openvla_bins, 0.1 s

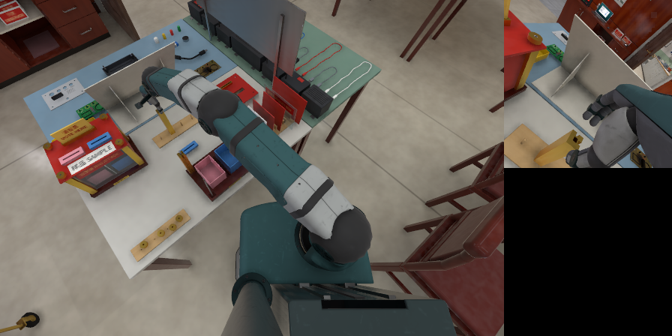R -395 -254 896, -2 43 90, -68 -67 30, 51, tips 15 14 124, 21 80 125, 4 80 125. Base. Head 0 66. Camera 1717, 0 -41 -91

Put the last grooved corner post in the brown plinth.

129 130 132 128 128 128 136 128 128 128 128 128 128 128 128 128 128 128 128 128 128
